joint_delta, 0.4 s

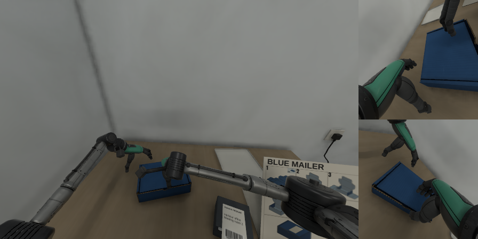R joints 64 28 -75 108 28 -81 67, 494 5 871, 2 1 -100, 99 14 2, 58, tips 15 11 124, 22 84 125, 4 85 126, -13 85 121, -27 86 109. L joints 52 19 -25 62 59 -75 -42, 621 153 831, -7 -5 -100, -60 80 0, 96, tips 15 19 119, 21 -114 119, 4 -115 120, -12 -115 117, -28 -112 97. Torso joints 256. Base. Camera 145 -9 1338, 88 -9 -46, -10 -100 1

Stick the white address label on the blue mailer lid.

R561603580594641457427502t500499500i499500500m500499500r500500500l500500500 L378566572690514547578500t500494501i500505502m500504502r500503502l500503502 B500500500
